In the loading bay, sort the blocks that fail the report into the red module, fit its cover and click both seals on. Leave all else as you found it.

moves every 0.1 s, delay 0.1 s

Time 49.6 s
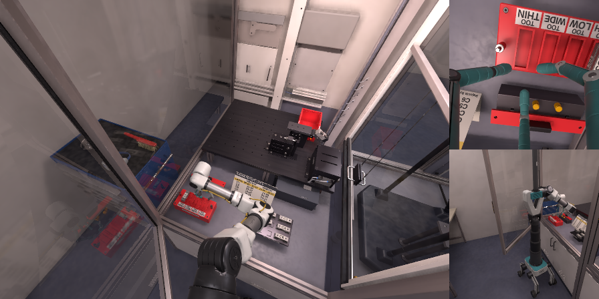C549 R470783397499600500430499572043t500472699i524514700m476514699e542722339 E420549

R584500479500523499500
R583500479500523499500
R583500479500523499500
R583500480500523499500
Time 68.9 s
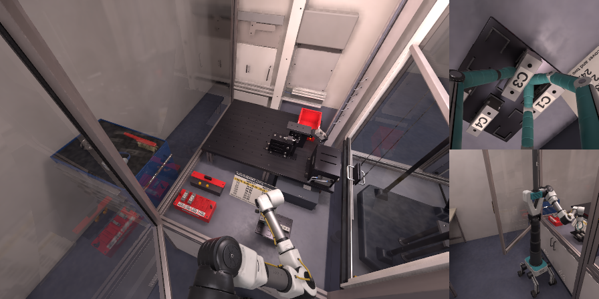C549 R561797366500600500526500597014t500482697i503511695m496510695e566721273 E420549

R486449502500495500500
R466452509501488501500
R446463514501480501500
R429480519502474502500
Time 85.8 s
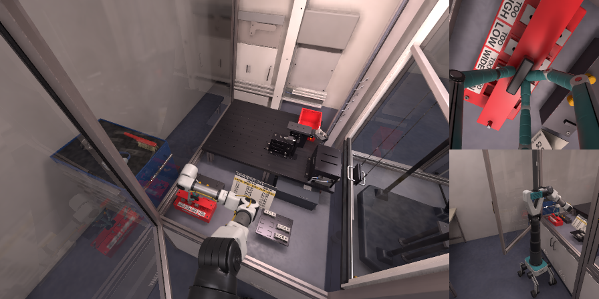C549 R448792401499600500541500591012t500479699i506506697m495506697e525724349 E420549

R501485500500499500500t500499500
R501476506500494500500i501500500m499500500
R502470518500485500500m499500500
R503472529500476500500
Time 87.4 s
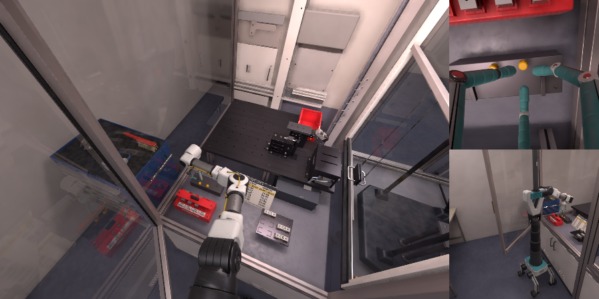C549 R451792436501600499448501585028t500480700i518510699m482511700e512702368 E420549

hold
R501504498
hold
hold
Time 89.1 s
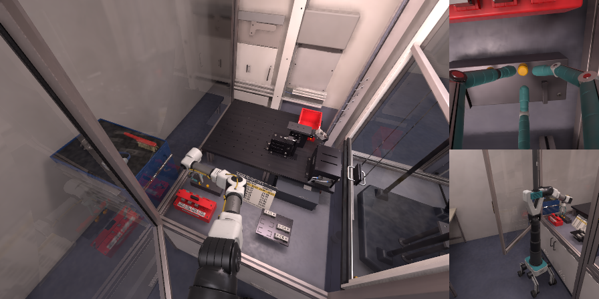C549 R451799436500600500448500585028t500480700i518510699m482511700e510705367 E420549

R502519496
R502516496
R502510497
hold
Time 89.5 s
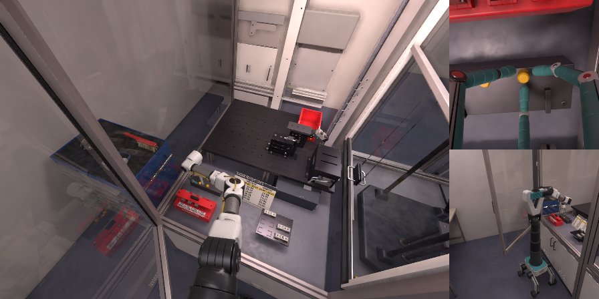C549 R451805435500600500447500585028t500480700i518510699m482511700e508708366 E420549

hold
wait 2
Rt500505500i496498500m505497500
hold
Rt500505500m505497500
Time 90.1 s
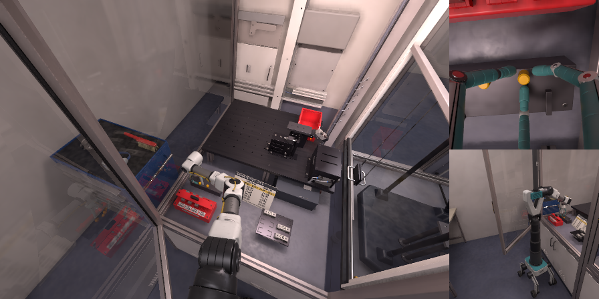C549 R451806435500600500447500585026t500481700i517510699m483510700e508708366 E420549

Rt500505500i496498501m505497500
Rt500505500m505497500
Rt500501500i496497500m501499500
Rt500504498i495497497m506496497
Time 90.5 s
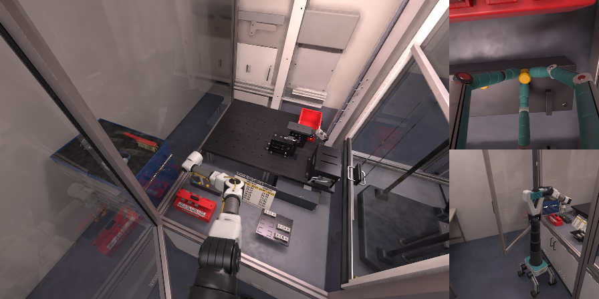C549 R451806435500600500447500585015t500487700i513508701m489507701e508708366 E420549

Rt500508497i490494495m511493495
Rt500510496i488493495m513493494
hold
Rm512494496
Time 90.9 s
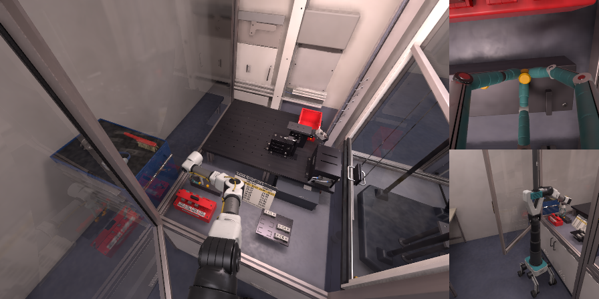C549 R451806435500600500447500585012t500488699i512507699m490506699e508708366 E420549

hold
R501497498
R501490498
R501480498
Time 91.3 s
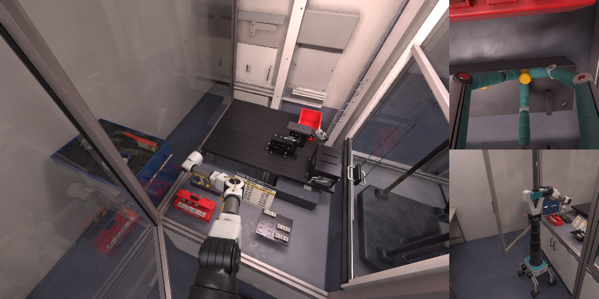C549 R451806435500600500447500585012t500489699i512507699m490506699e508708366 E420549

R501464498
R500452496500499500500
R492445491500495500500
R482447483500490500500
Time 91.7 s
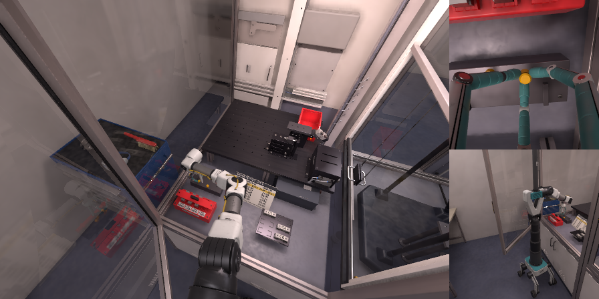C549 R451795435500600500447500585012t500489699i512507699m490506700e513703367 E420549

R467459473500482500500
R456475463499475500500e488488508
R448488457499471500500e480491508
R445495456500469500500
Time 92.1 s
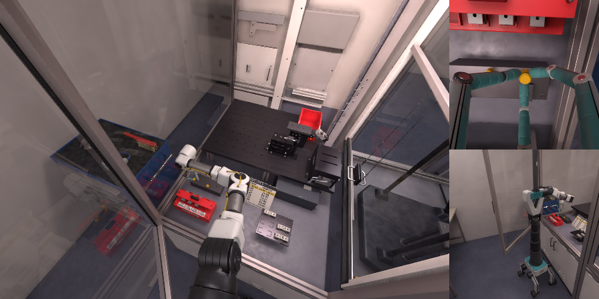C549 R442784429500600501434500575012t500489699i512507699m490506700e513700369 E420549

R447500457500470500500
R452504461500473501500
R466510471499481501500
R479514482499488501500
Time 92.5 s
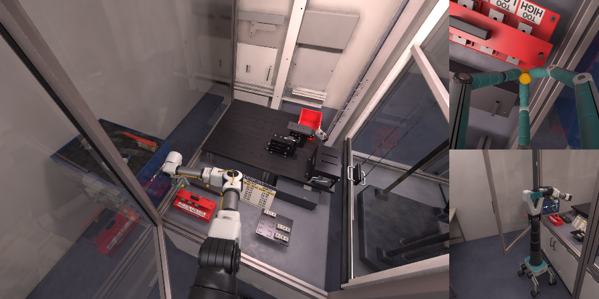C549 R425784415501600501413500549012t500489699i512507699m490506700e506699371 E420549

R492512491
hold
R500501498
hold
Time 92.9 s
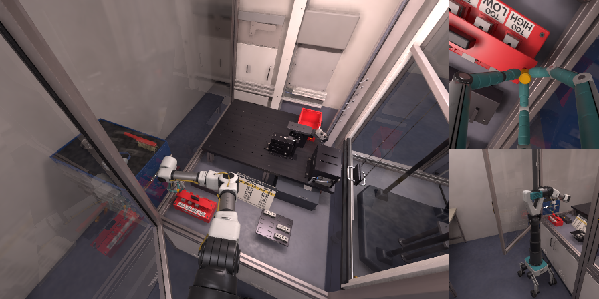C549 R419788411500600500408500540012t500489699i512507699m490506700e502702370 E420549

hold
Rt500507498i487492495m512493495
hold
hold
R502500500
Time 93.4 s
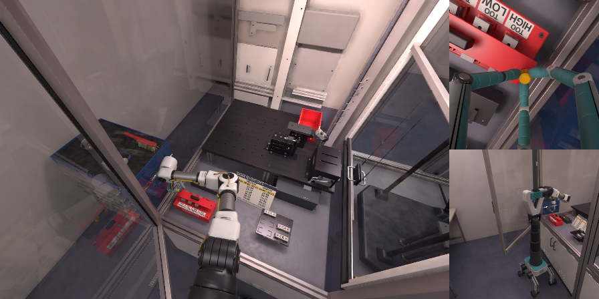C549 R419788411500600500408500540012t500488699i512507699m490506699e502702370 E420549

R503501501
R503502501
hold
R502501499
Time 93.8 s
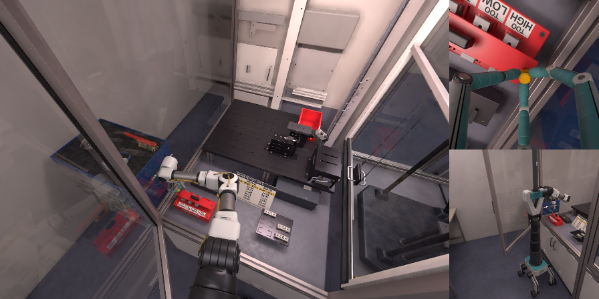C549 R420789412500600500408500540012t500488699i512507699m490506699e502702370 E420549

hold
R501501498
R501502498
R501504498
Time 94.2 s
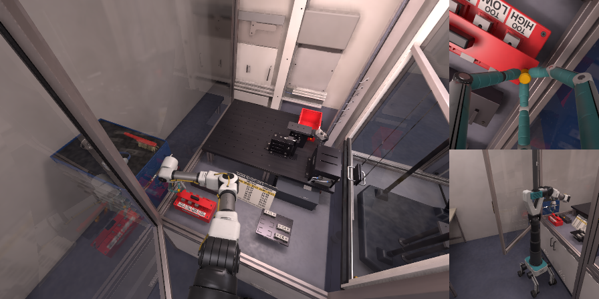C549 R420790412500600500408500540012t500488699i512507699m490506699e502702370 E420549

R501504499
hold
R501501499i487493495m512495496
hold
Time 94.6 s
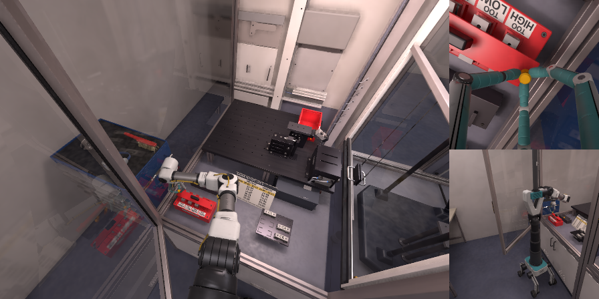C549 R420791412500600500408500540012t500488699i512507699m490506699e501703369 E420549

hold
hold
R501502499
R501505499
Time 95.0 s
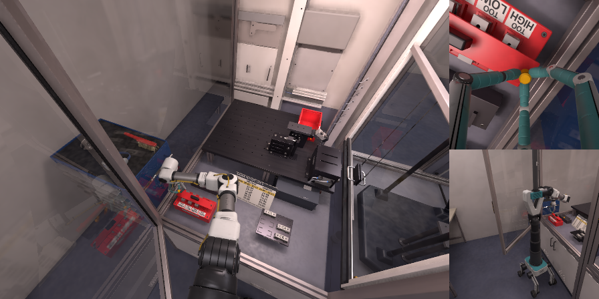C549 R420791412500600500408500540012t500488699i512507699m490506699e501703369 E420549

R501508498
R501507498
R501506498t500508498i486493494m512494495
R501507498t500509497i485492494m514493494
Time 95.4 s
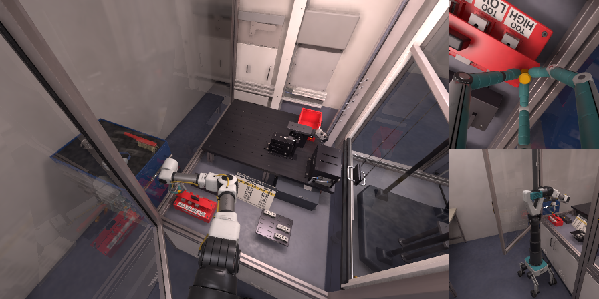C549 R420793412500600500408500540012t500488699i512507699m490506699e501704369 E420549

hold
R502505498m513494495
R502502498
R502499498
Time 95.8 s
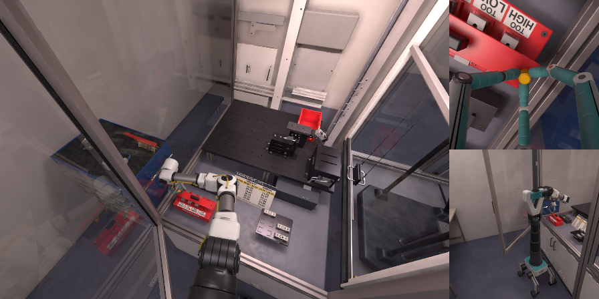C549 R419794413500600500408500540011t500488699i512507699m491505699e500705370 E420549

R502497498
R502495498
hold
hold
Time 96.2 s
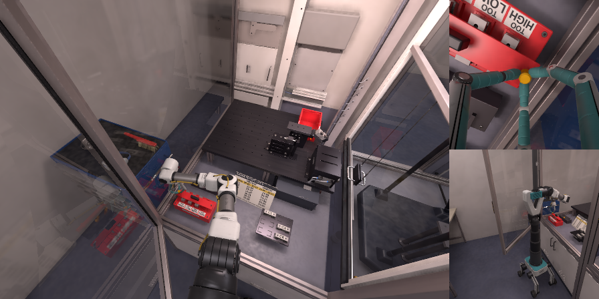C549 R420793412500600500408500540012t500488699i512507699m491506699e501704369 E420549

hold
Rt500505499i492496498m507497498
R501497498t500499500i500499500m500499500
Ri501500500m499500500
R501495498t500498499i501501499m499500499
R502488499t500498499i501501499m499501499
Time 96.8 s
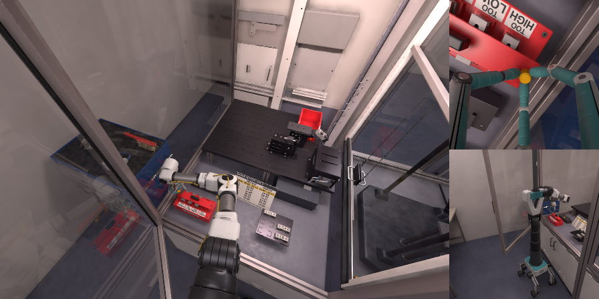C549 R420793412500600500408500540015t500487699i514508700m489507700e501704369 E420549

R505479500t500497500i502501500m498501500
R519470506t500495501i504502500m494504500
R536467513t500495501i504502500m494503500
R555475521i502501500m496502500e540478503
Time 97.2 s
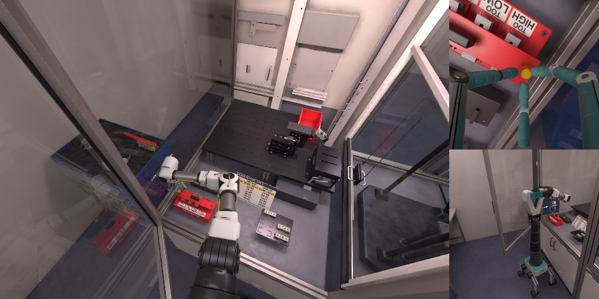C549 R423787413500600500408500540025t500482699i517510699m484509699e507698371 E420549

R567486527e544490495
R575496530t500499500
R578501531
R575506530
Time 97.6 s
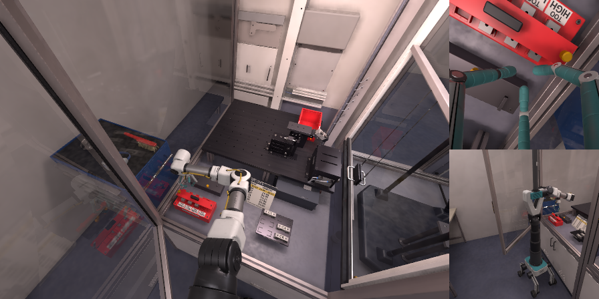C549 R440782420499600500408499539029t500480699i518511699m482510699e518696370 E420549

R567512526
R548523518
R528531510
R512534503
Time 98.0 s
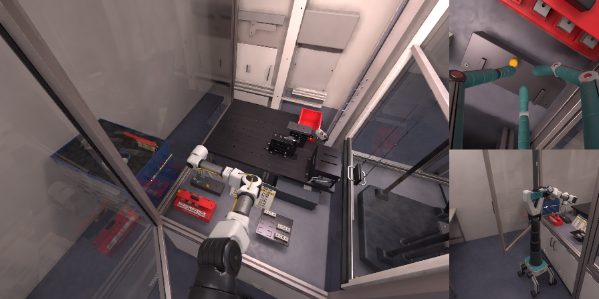C549 R462786430499600499408499540029t500479699i518511699m482510699e527699364 E420549

R504530500
R501519499
hold
hold
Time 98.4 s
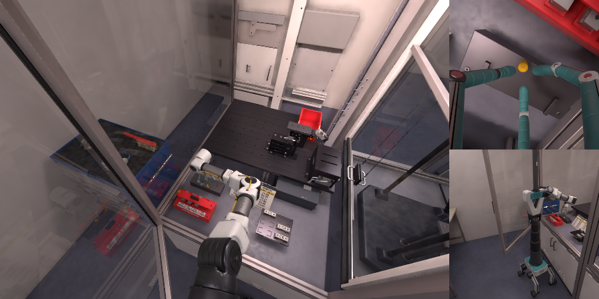C549 R465796431500600499408500540029t500479699i518511699m482510699e526702363 E420549

hold
R500499498
hold
R500501497
R501506496
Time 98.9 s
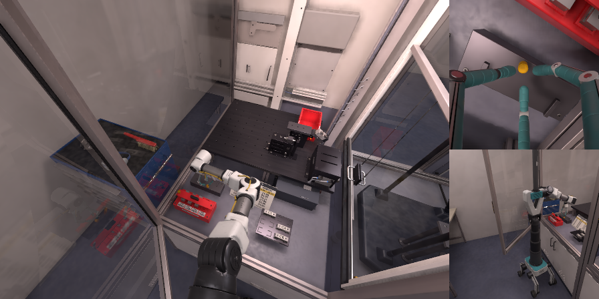C549 R465797431500600500408500540029t500479699i518511699m482510699e526702363 E420549

R501512495
R501517495
R501519496
R501518497
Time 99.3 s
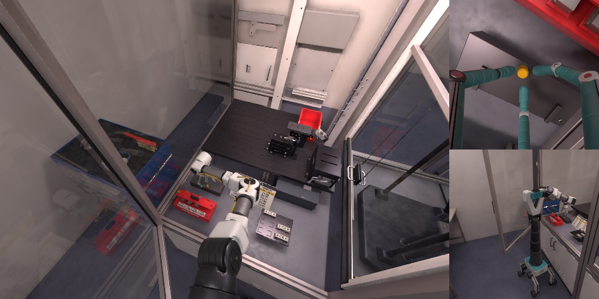C549 R465802430500600500408500540029t500479699i518511699m482510699e525704363 E420549

R501513498
R500507498
hold
hold
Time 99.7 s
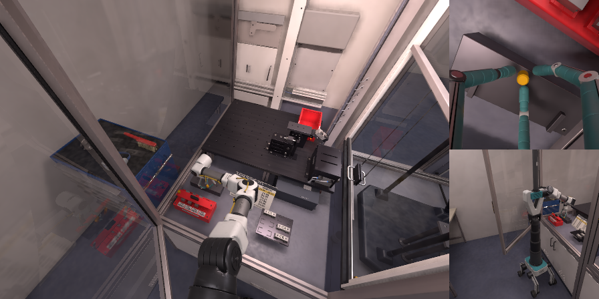C549 R465806430500600500408500540029t500479699i518511699m482510699e524706362 E420549

hold
Rt500502500i498499500m502499500
Rt500504500i497498500m504498500
Rt500504500i497498500
Rt500504500i497498500m504498500
Rt500504500i497498500m504498500
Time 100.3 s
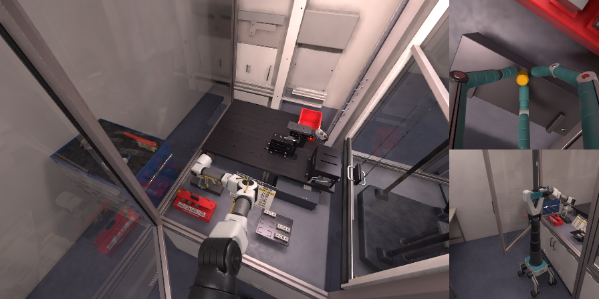C549 R465806430500600500408500540022t500483699i516509699m485509699e524706362 E420549

Rt500504500i497498500m504498500
Rt500499500i497498500m499500500
Ri496498500
Rt500504499i497498499m505497498
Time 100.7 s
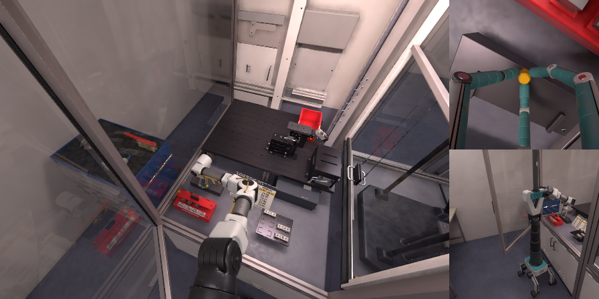C549 R465806430500600500408500540016t500486699i513507699m488508700e524706362 E420549

Rt500508498i494497497m509494497
Rt500506498i496498498m507495498
Rt500506499i494496498m507495498
Rt500507498i493495497m508494497
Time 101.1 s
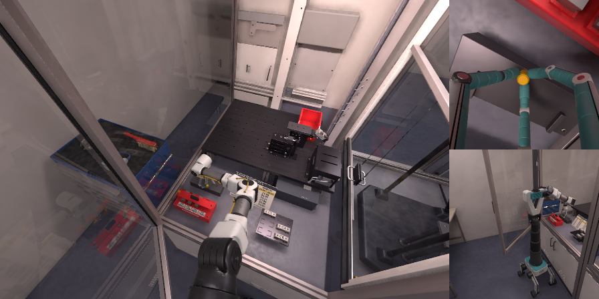C549 R465806430500600500408500540013t500486699i510506698m489507699e524706362 E420549

R501493499t500508498i492495497m509493497
R501485499t500508497m510493496e501492504
R501471498
R501456497
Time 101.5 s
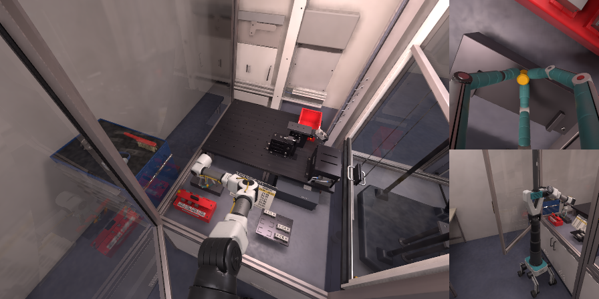C549 R465805430500600500408500540013t500487699i510506698m489507699e525705363 E420549

R502446489500501500500m510493496
R505444477500502500500i491494497
R509454460500504500500t500509497i491494496m511492495
R513470445500506500500t500510497i489493496m513491495
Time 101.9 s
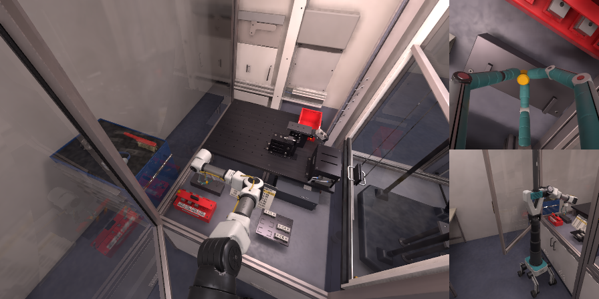C549 R466790427500600500409500540012t500487699i510506698m489507699e531701362 E420549

R516485433499508499500
R517494427499509499500
R517498427499509499500
R516502431499508500500
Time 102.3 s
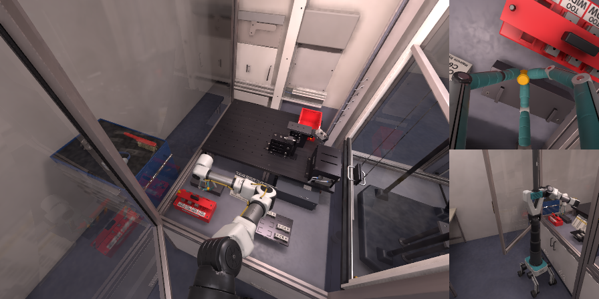C549 R470783408500600501412500547012t500487699i510506698m490507699e544705352 E420549

R513507443499506500500e525509470
R509514461499504500500
R504514479
R501511491
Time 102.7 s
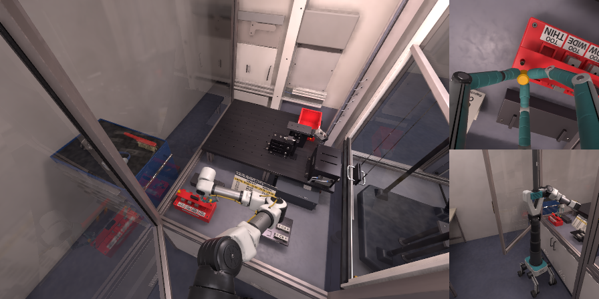C549 R474785389500600501416499554012t500487699i510506698m490507699e553709341 E420549

hold
hold
R500499499
hold
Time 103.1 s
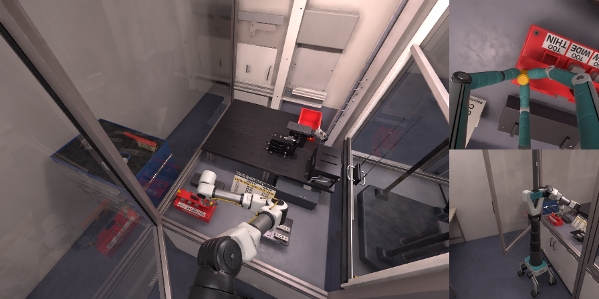C549 R475788387500600500416500555012t500487699i510506698m490507699e554709340 E420549

hold
hold
R499499499
R499500500
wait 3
R499501500
R499502500
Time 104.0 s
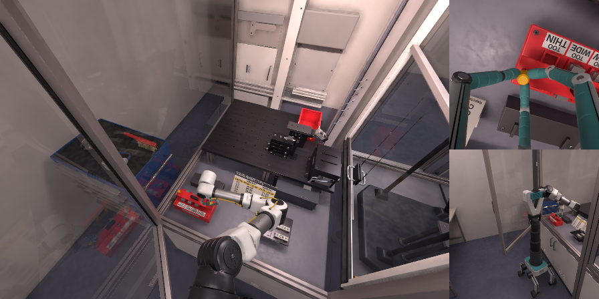C549 R475788387500600500416500555012t500487699i510506698m490507699e554709340 E420549

R499503500
R499502500
R500502499
R500503499
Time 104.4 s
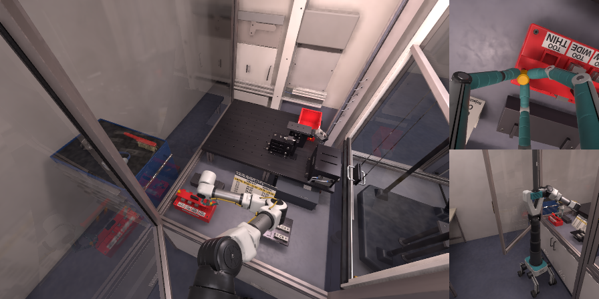C549 R474789388500600500416500555012t500487699i510506698m490507699e553710340 E420549

R500504499
R499505499
R499503499
hold
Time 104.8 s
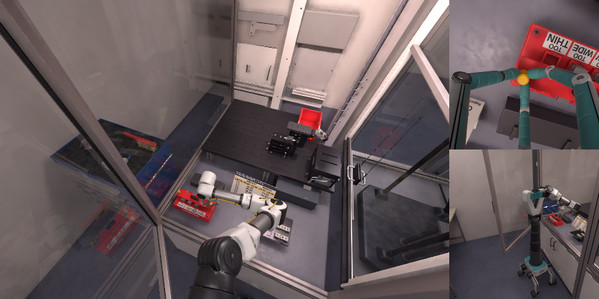C549 R474790388500600500416500555012t500487699i510506698m490507699e553710340 E420549

hold
hold
R500503499
R500506499i490493496
R500509499t501511497
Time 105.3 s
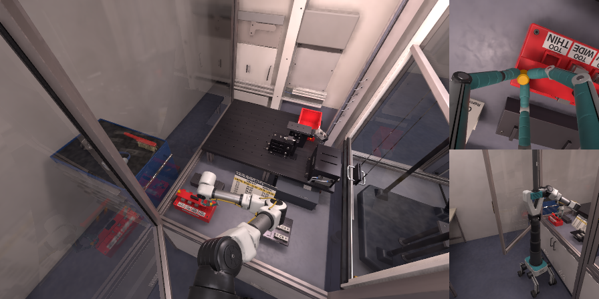C549 R474791388500600500416500555012t500487699i510506698m490507699e553710340 E420549

R499508499
R500507499
R500507499
hold
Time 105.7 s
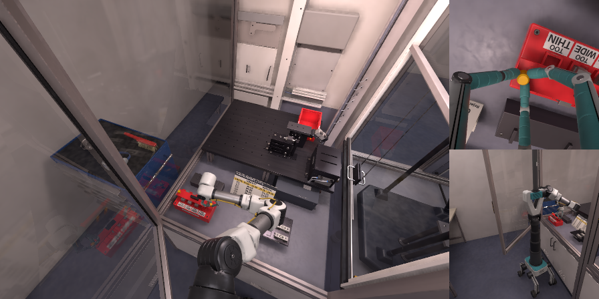C549 R474793388500600500416500555012t500487699i510506698m490507699e552711340 E420549

hold
R500502499
R500499499
R500497499t501511496i490494496m511491495
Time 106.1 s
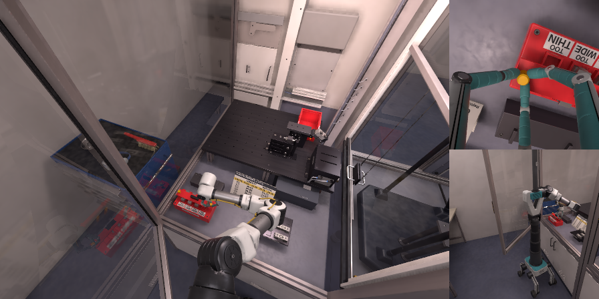C549 R474793389500600500416500555012t500487699i510506698m491507699e553711341 E420549

R500495499
hold
hold
hold
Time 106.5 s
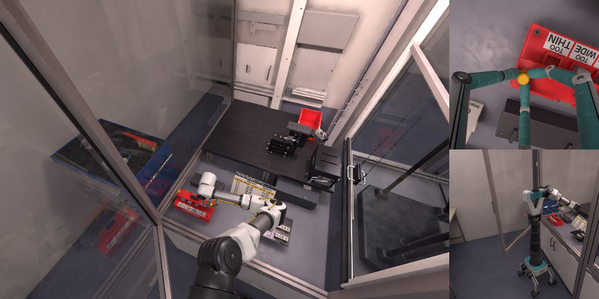C549 R475793388500600500416500555012t500487699i510506698m491507699e553711340 E420549

R499497499t501506498i494497498m505495498
Rt500501500i499500500m501500500
Rt500499500i501500500m499500500
R500496499t500499500i501501500m499501500
R500493499t500498499i502501499m498501499
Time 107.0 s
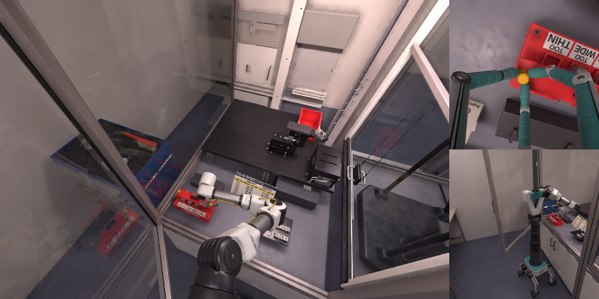C549 R474792388500600500416500555015t500485700i512507699m489508699e553711340 E420549

R500488499t500498499i502501499
R500479499t500497500i503502500m497502500
R498472499501500500500m497502501
R492473498507501502500i503502501m497501501
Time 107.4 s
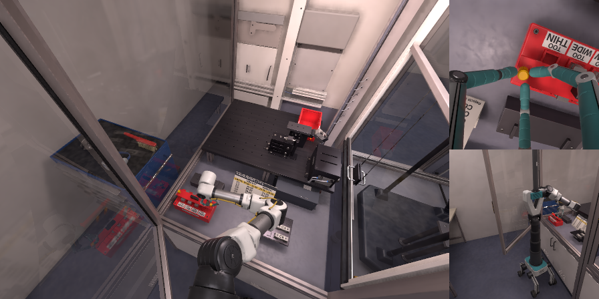C549 R474788388500600500416500555022t500482699i514508698m486510699e553710340 E420549

R484480497513501504500m497500500
R478486496518501506500t500499500m498500500
R475488495520502508500
R474488495520503509500
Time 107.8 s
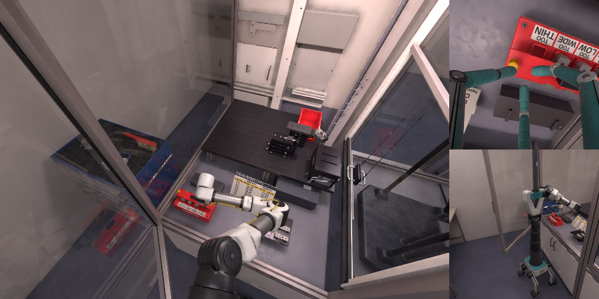C549 R469782388496599514417489555026t500480699i517510699m483510699e555710338 E420549

R475488495519503510500
R477488495518504510500
R479488494518505510500
R480488494517506510500
